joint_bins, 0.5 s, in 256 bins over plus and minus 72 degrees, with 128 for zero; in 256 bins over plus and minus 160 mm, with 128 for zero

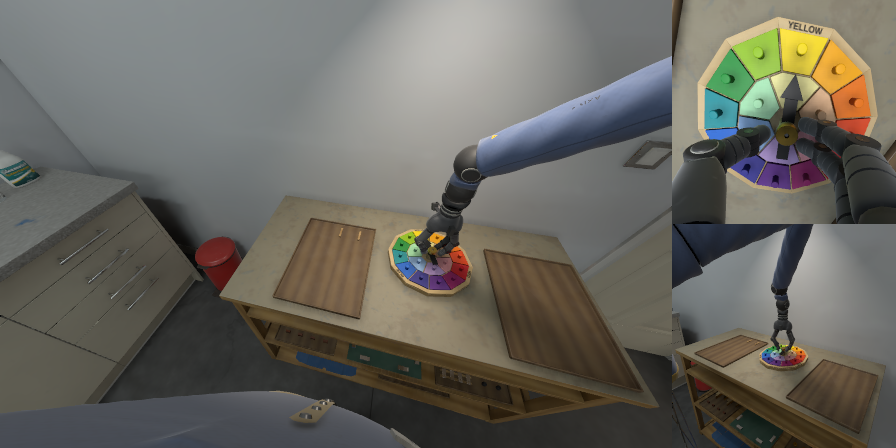R joints 119 17 -144 108 -41 15 -122, 737 -120 76, 0 0 -100, 44 -90 0, 34, tips 0 -29 176, 15 28 178, -15 28 178. Torso joints 714. Base. Camera 134 24 713, 66 25 -70, 35 -94 0

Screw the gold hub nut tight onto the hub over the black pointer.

127 130 131 128 125 127 127 40 128 132 128 128 123 128 128 124 128 129 128 128 128
